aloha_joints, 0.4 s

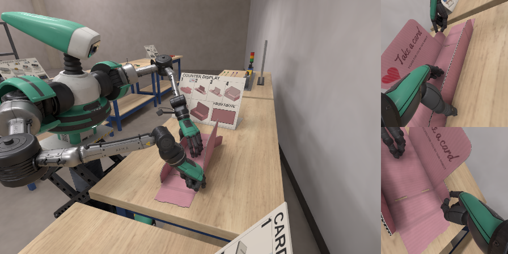R joints 88 43 -82 85 79 -64 8, 591 -157 31, -16 -10 -98, 82 55 -19, 0, tips 33 78 95, 29 110 121, 5 40 64, -10 37 59, -22 37 55. L joints 118 51 -124 114 74 -35 30, 499 106 17, 1 2 -100, -75 66 1, 96, tips 15 7 124, 21 -106 124, 4 -107 125, -13 -107 122, -28 -103 103. Torso joints 225. Base. Camera 771 -630 497, -30 85 -43, 95 32 -1
[2.053, 0.883, -2.163, 1.994, 1.292, -0.603, 0.530, 1.00, 0.015, 0.007, 0.124, 0.021, -0.106, 0.124, 0.004, -0.107, 0.125, -0.013, -0.107, 0.122, -0.028, -0.103, 0.103, 1.533, 0.759, -1.426, 1.490, 1.376, -1.123, 0.146, 0.00, 0.033, 0.078, 0.095, 0.029, 0.110, 0.121, 0.005, 0.040, 0.064, -0.010, 0.037, 0.059, -0.022, 0.037, 0.055, 0.225, 0.000, 0.000, 0.000]

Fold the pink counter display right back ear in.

[2.041, 0.850, -2.174, 1.959, 1.352, -0.627, 0.491, 0.89, 0.015, 0.008, 0.124, 0.021, -0.106, 0.124, 0.004, -0.100, 0.128, -0.013, -0.107, 0.121, -0.028, -0.104, 0.102, 1.497, 0.902, -1.433, 1.765, 1.265, -1.067, 0.350, 0.00, 0.032, 0.078, 0.095, 0.028, 0.110, 0.121, 0.005, 0.040, 0.064, -0.010, 0.037, 0.060, -0.022, 0.037, 0.055, 0.224, 0.000, 0.000, 0.000]
